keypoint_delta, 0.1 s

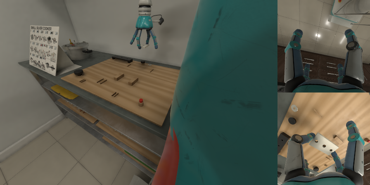R 27 109 567, 0 100 0, -54 0 -84, 64, tips 0 -38 123, 76 0 122, 0 39 123, -85 0 118. L -344 142 -231, 0 100 0, 87 0 50, 126, tips 0 73 123, 73 0 123, 0 -73 123, -73 0 123. Base. Head -60 38. Camera 294, 0 61 79, 100 0 0

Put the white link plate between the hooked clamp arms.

R499500501492501487507501512t500510498i500500500m500486497r500500500 L499500501500501499500501499 B513500501 E501500
